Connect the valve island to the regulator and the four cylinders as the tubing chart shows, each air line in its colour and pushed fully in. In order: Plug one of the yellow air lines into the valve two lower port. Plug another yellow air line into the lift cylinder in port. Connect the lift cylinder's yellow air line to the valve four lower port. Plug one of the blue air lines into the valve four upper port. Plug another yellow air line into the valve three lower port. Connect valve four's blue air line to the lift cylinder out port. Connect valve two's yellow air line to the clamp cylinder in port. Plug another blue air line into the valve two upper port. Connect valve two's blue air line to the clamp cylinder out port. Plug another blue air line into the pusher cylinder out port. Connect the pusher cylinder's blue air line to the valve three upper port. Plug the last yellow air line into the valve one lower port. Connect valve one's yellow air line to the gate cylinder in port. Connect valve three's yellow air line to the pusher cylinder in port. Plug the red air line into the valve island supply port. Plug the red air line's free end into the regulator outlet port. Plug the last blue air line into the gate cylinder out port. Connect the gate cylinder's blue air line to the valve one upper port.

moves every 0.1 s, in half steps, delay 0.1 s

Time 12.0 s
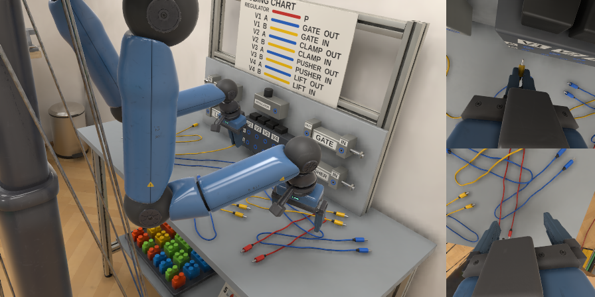C528 R556644437517594529586500449094e471613404 L528658553526594523565501424011e441606505

L535508471500504500500
L522508489
L512504500
L506502504
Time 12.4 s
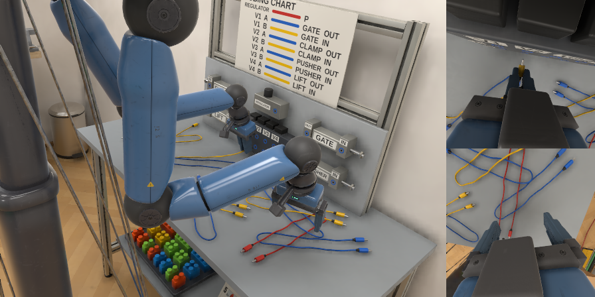C528 R556644437517594530586500449094e471613404 L533659550526594522563501423011e445604505

L504502502
L502500502
hold
L500500500
hold
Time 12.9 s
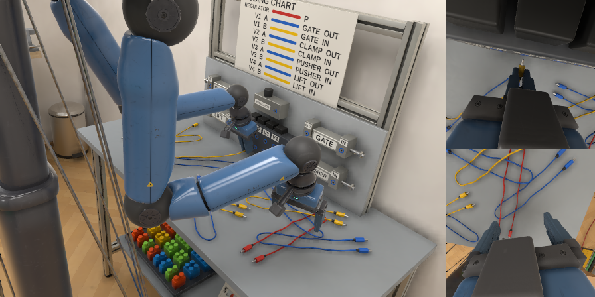C528 R556644437517594530586500449094e471613404 L534660550526594522563501423011e445604505

hold
L500498500
L502496502
L504496502498500500500
L506498504
L508498506
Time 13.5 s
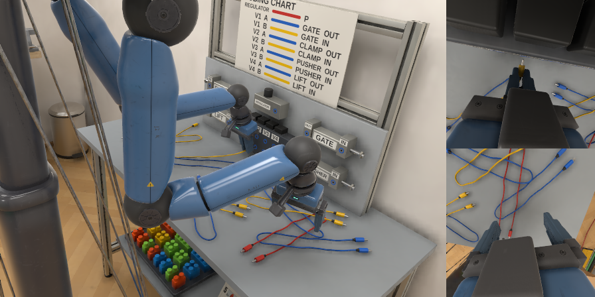C528 R556644437517594530586500449094e471613404 L535659550526594521563500423011e446603506

L508498506
L506500506
L510498506
L510500508
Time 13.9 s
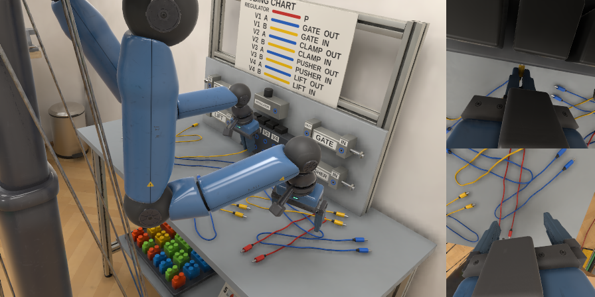C528 R556644437517594530586500449094e471613404 L536659552526594521563500423011e448602507

L512500508
L514500508
L516500511
L516500513
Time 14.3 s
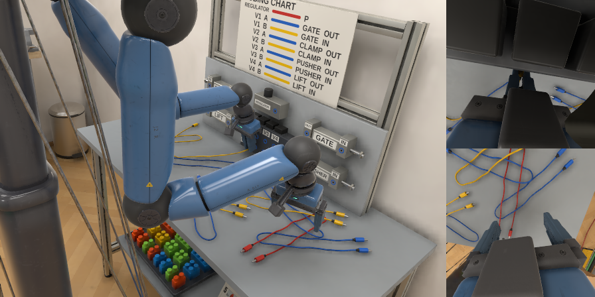C528 R555644437517594530586500449094e471613404 L537659553525595521564500423011e450601508

L518500515
L518500513
L516498513
L518498513
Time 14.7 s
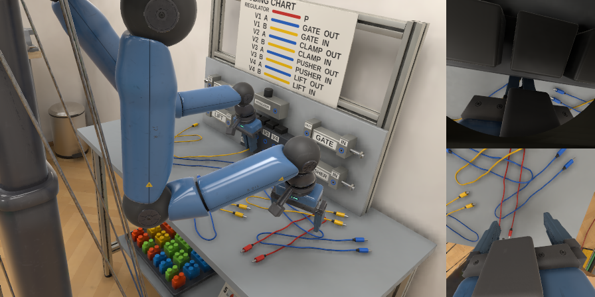C528 R555644437517594530586500449094e471613404 L538659553525595520564500423011e451600509

L516498511
L514498508
L512498506
L510498506
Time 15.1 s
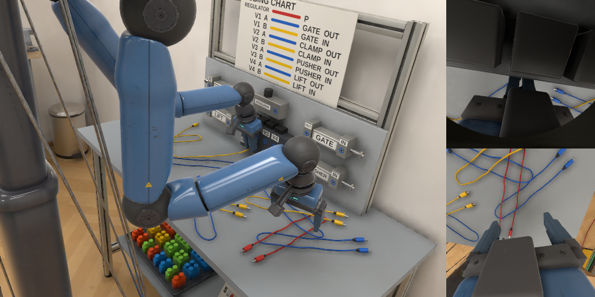C528 R555644437517594530586500449094e471613404 L538659553524595520564500423011e451600508

L508498506
hold
hold
L506498502
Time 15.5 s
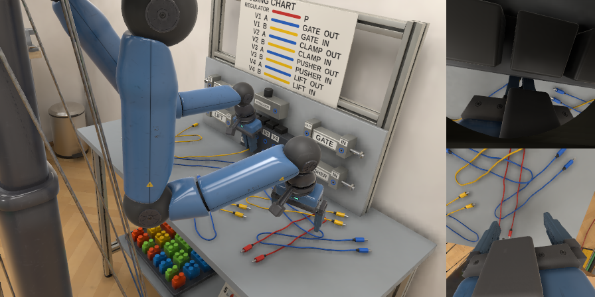C528 R556644437517594530586500449094e471613404 L538659553525595521564500423011e451601508

L502498500
L500498498
L498498496
hold
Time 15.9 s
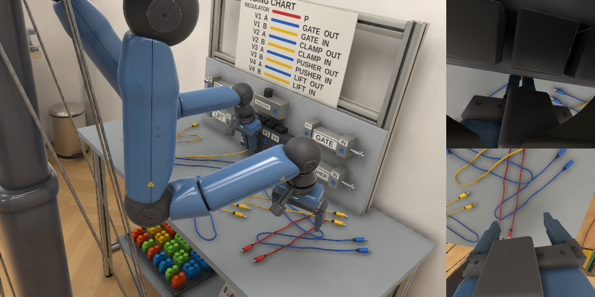C528 R556644437517594529586500449094e471613404 L538659553526594521564500423011e449601508

hold
L498498498
hold
hold
L498498498
L498498498500500500514
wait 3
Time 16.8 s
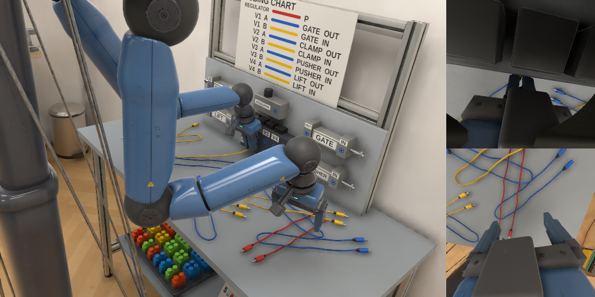C528 R556644437517594529586500449094e471613404 L538659553526594522564500423011e449601508

hold
hold
L498496500
L496486498502500498500
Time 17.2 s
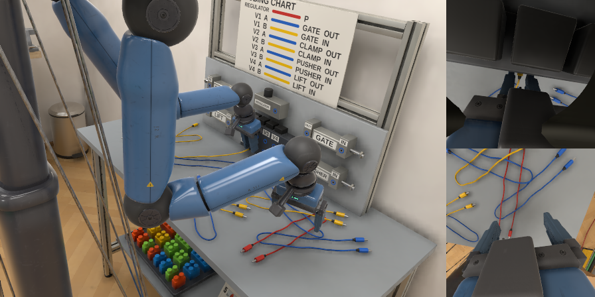C528 R556644437517594530586500449094e471613404 L537659553526594522563500423025e449602507

R500500500 L492476494
L480468489500498498500
L462466493500492498500
L438478506500482500500
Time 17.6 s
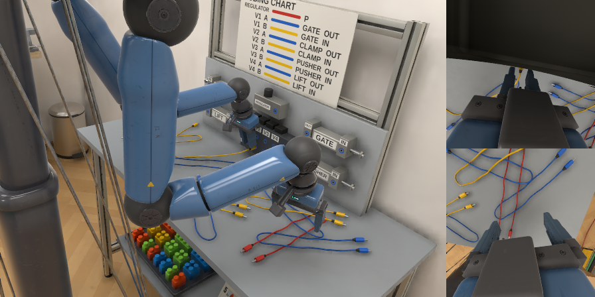C528 R556644437517594530586500449094e471613404 L533652551527593523566499425025e444605505

L413490519500466500500
L393498531500440500500
L381502536498418500500
L375504536498406500500
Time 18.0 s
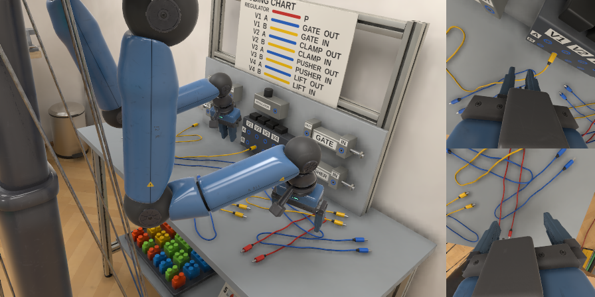C528 R556644437517594530586500449094e471613404 L510651557516594531591498459025e431609501

L373506536500402500500
L375506534500402500500
L377506534498402500500
L375508532498402500500
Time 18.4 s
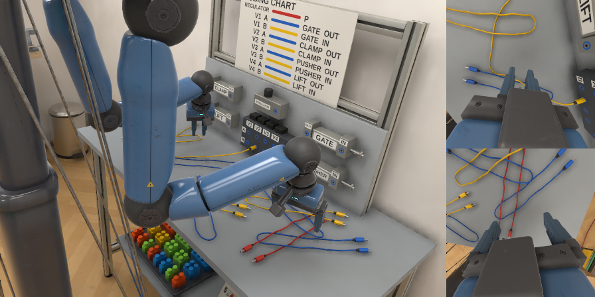C528 R556644437517594530586500449094e471613404 L482652565492594533595497532025e423611500

L375510532500400500500
L377510530500400500500
L379510528498402500500
L383512528500406498500
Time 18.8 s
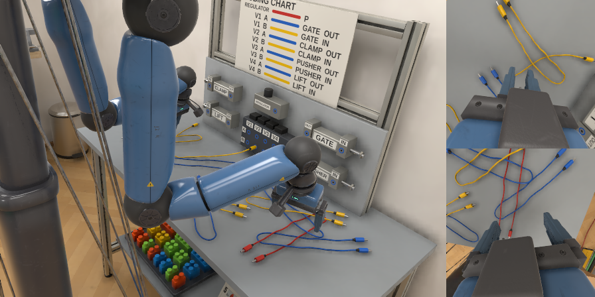C528 R556644437517594530586500449094e471613404 L458654570474595520555497583025e420612501

L391512528502416498500
L403512525500436500500
L417514521498458502500
L435518518498476502500
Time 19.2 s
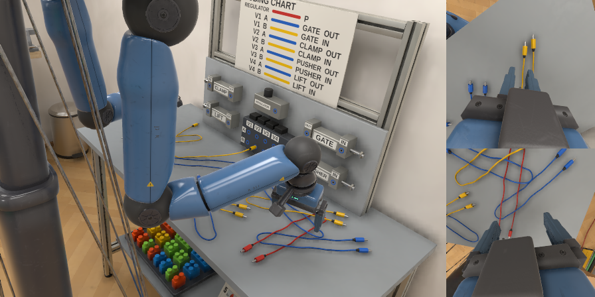C528 R556644437517594530586500449094e471613404 L433657576469595502499498600025e416612504

L456518513498488502500
L478516507
L492514504
L498508502500500502500
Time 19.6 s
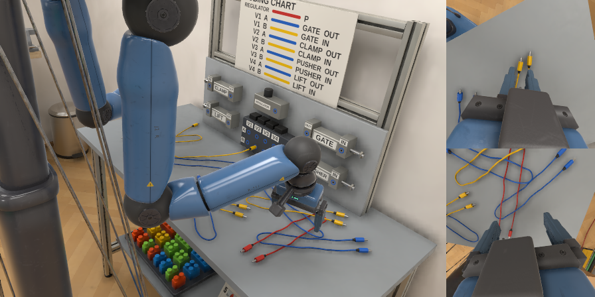C528 R556644437517594530586500449094e471613404 L427661578468595499494499600025e415612505

hold
hold
hold
L498508498
